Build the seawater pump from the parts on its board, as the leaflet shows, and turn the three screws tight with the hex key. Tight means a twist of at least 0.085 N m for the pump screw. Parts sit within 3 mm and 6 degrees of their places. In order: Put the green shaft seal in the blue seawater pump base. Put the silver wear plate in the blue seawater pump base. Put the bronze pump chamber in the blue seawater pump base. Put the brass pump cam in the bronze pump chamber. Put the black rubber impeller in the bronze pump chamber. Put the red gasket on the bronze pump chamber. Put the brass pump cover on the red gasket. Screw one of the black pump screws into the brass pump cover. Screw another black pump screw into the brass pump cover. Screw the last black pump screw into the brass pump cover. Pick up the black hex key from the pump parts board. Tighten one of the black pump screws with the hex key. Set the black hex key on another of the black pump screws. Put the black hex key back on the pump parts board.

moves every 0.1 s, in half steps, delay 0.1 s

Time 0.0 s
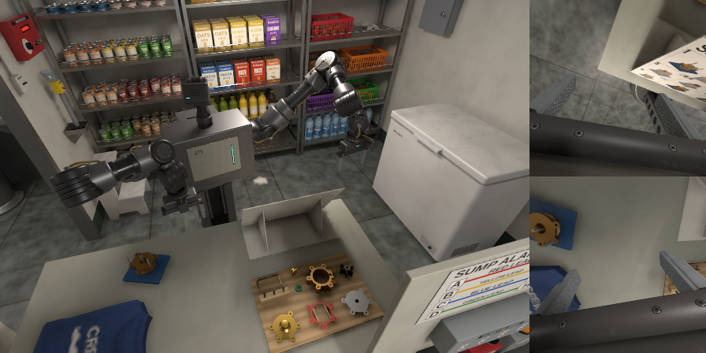C539 R420691423500600500591500542110e368618391 L582684491500600500409500458110e562598549

hold
R500496500 L500496500
R500488500e500488500 L500488500e500488500
R500476500e500476500 L500476500e500476500
R500464500e500464500 L500464500e500464500
R498454501e498456501 L498454501e498456501
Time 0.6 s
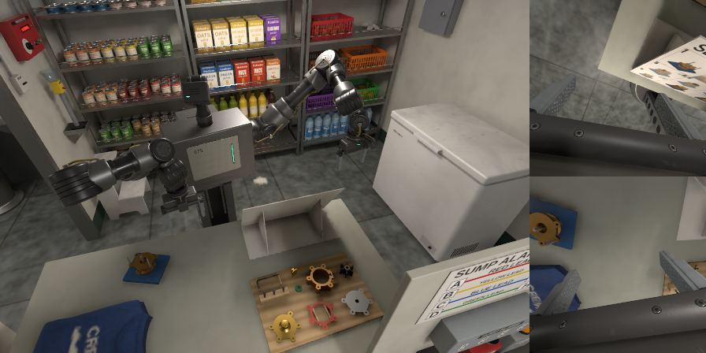C539 R420688423500600500591500542110e368616391 L582681491500600500409500458110e562596549

R498444501e497448503 L500442500e496450500
R500448500e499450503 L500446500e497450499
R500454500e500454500 L500454500e500454500
R500458500e502456499 L498458501e502456499
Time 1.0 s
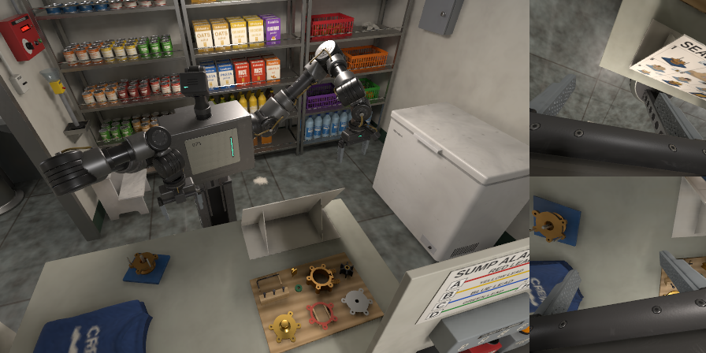C539 R420677423500600500591500542110e367604392 L582670491500600500409500458110e561584549

R500456500e500456500 L500456500e500456500
R500454500e500456500 L500454500e500456500
R498452501e500454500 L500454500e500454500
R498454501e500454500 L498454501e500454500
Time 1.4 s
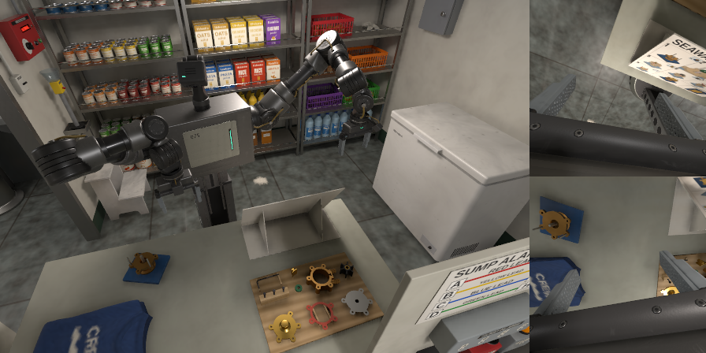C539 R420669423500600500591500542110e367597392 L582662491500600500409500458110e561577549

R500456500e500454500 L498454501e500454500
R500454500e500454500 L500454500e500454500
R500456500e502456499 L500456500e500456500
R500456500e500456500 L500456500e500456500
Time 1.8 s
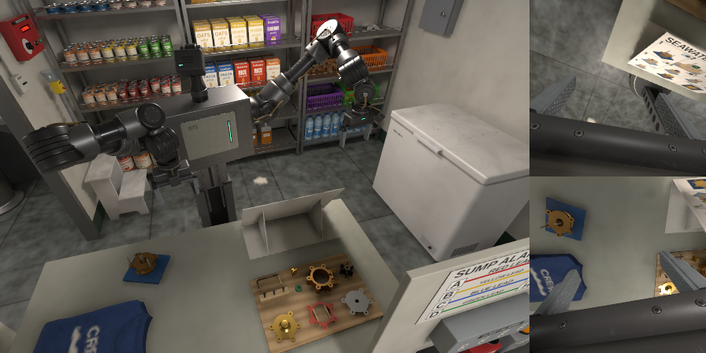C539 R420659423500600500591500542110e367586392 L582652491500600500409500458110e561566549

R500456500e500456500 L500456500e500456500
R500454500e500456500 L500456500e500456500
R500458500e500458500 L500458500e500456500
R500462500e501460497 L500460500e502458499
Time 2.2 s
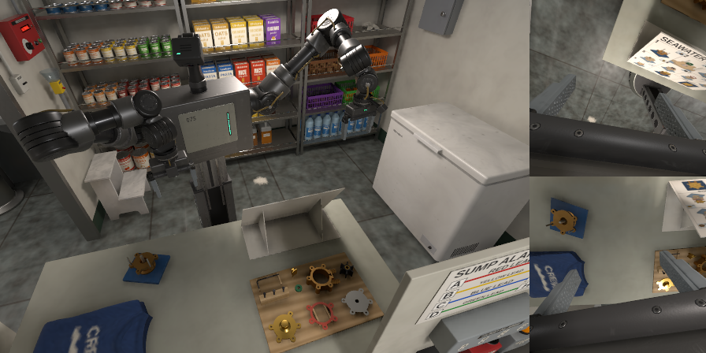C539 R420651423500600500591500542110e367579392 L582644491500600500409500458110e561559549

R500470500e505464496 L500468500e506462499
R500480500e503476497 L500480500e506476499
hold
R500498500
